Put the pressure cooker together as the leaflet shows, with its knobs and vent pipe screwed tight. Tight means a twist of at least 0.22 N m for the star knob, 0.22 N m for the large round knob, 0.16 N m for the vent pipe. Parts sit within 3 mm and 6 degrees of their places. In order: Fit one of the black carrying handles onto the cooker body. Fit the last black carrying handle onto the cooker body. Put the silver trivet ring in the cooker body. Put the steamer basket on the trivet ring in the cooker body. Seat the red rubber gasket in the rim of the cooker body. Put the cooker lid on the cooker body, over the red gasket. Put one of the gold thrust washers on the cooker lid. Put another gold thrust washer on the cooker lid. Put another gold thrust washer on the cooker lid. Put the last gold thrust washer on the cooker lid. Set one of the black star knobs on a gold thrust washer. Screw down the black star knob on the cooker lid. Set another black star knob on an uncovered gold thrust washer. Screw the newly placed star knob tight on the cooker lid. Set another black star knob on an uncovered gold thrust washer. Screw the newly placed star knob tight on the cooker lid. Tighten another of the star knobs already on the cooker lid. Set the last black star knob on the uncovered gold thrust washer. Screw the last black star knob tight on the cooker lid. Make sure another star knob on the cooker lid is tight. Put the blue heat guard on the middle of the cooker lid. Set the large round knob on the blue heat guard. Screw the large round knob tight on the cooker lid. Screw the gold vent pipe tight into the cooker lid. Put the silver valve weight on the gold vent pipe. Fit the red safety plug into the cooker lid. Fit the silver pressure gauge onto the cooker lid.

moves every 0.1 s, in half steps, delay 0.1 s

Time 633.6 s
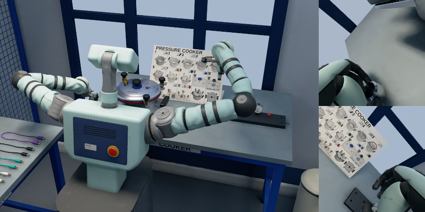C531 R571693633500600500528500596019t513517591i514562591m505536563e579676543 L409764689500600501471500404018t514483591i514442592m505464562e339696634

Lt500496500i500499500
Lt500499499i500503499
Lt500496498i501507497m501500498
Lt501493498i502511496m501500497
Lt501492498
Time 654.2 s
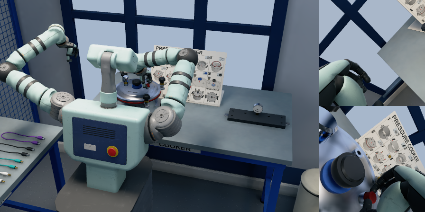C531 R486721665518598493544498590007t515525590i515551591m505537553e531659612 L390693687501600500471500404025t513486591i513435592m506463563e333676617

R501492498
hold
hold
hold
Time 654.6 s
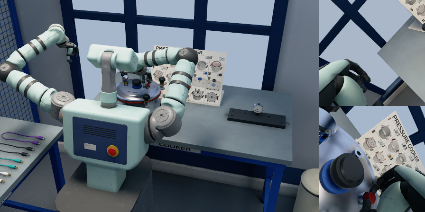C531 R486721666518598493544499590006t515525591i515550592m505537553e531658611 L390693688501600500471500404025t513486591i513435592m506463563e333676617

R501494498500498500500t501515492i503486492
R501492498500496500500t500505498i501495498
Rt500499500i500501500
Rt500498500
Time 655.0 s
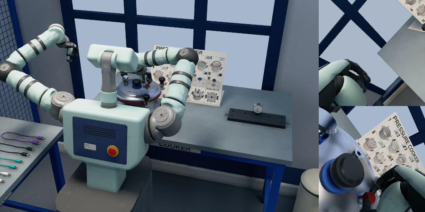C531 R486720666519598493543499590007t515525591i515550592m505537553e532659611 L390693687501600500471500404025t513486591i513435592m506463563e333676617

Ri500502499
Rt500498499i500503499
Rt499495499i499507499m500500501
Ri499506500m500499505
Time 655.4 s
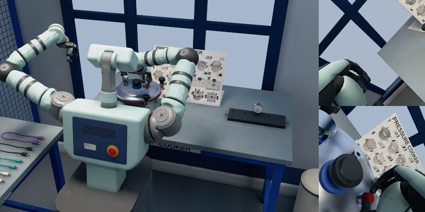C531 R486720666519598493542498591010t516522591i515552592m505537553e532658611 L389693687501600500471500404025t513486591i513435592m506463563e333676617

Rt499499500m500498506
Rt499502500m500499506
R501496496m500500505
R501486496m500501503
